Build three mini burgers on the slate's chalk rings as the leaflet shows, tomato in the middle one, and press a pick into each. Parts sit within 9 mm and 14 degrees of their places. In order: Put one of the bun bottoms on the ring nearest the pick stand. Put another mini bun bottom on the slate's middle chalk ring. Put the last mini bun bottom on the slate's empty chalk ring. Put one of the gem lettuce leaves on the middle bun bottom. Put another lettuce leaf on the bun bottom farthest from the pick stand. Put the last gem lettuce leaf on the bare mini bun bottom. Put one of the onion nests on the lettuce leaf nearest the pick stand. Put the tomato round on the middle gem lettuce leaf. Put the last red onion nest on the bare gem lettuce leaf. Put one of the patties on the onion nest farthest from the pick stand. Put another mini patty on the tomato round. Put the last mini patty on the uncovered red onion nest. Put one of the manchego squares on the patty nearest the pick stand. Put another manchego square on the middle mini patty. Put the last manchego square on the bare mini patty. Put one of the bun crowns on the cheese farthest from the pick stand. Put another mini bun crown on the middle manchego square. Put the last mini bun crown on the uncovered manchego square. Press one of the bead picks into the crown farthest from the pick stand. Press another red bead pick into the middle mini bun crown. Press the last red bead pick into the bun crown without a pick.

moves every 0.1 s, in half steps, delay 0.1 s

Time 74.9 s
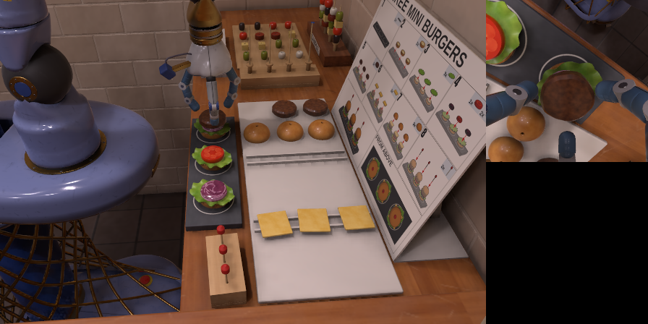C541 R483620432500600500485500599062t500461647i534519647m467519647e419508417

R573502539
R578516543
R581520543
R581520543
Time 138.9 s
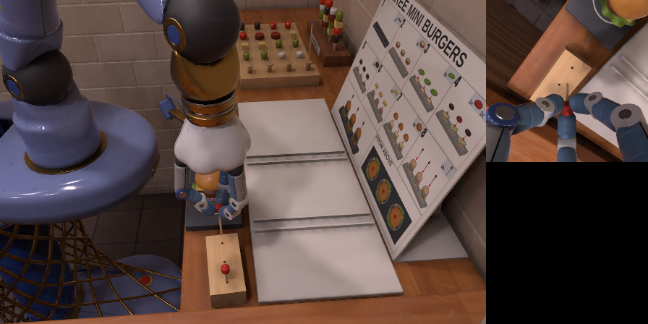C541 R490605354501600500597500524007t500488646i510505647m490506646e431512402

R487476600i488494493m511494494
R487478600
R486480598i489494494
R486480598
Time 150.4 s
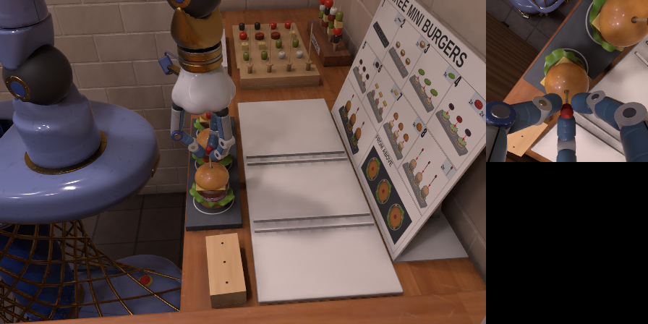C541 R485607381500600500597500524012t500486646i512507646m488506646e418508411

R470440497i506504500
R445432496t500496501
R427432496
R424434496
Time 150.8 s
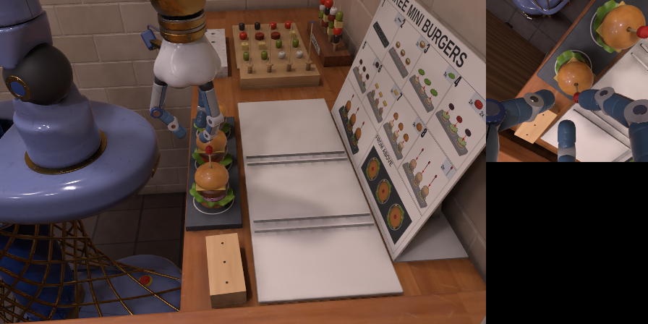C541 R478595381501600500597499524028t500478646i519511646m481511646e408507414

R432442496i501501501
R445456496
R469476498
R492492500
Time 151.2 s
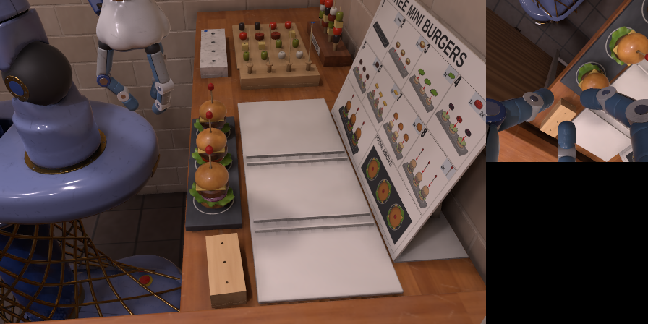C541 R463582380501600500597499524030t500477647i520512647m480511646e392509420

hold
hold
hold
hold
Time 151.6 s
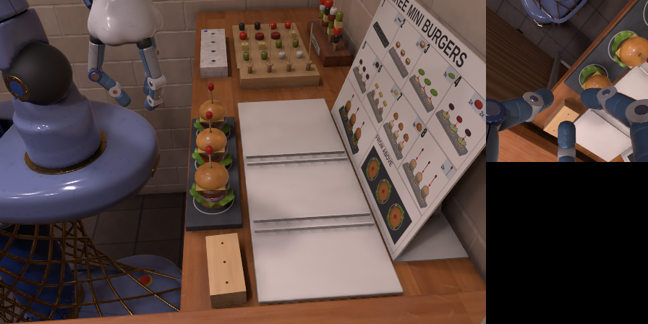C541 R462581380500600500597500524030t500477647i520512647m480511646e392509420

hold
hold
hold
hold
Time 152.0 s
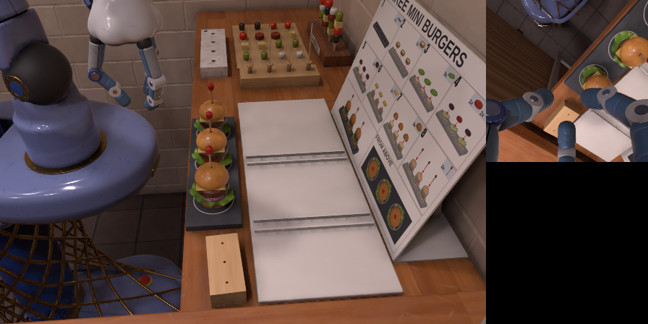C541 R462581380500600500597500524030t500477647i520512647m480511646e392509420

hold
hold
hold
hold
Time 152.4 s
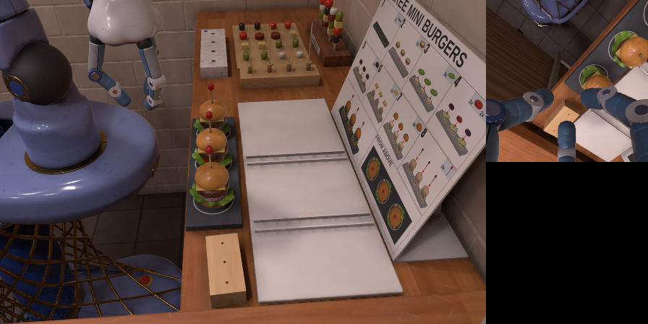C541 R462581380500600500597500524030t500477647i520512647m480511646e392509420

done
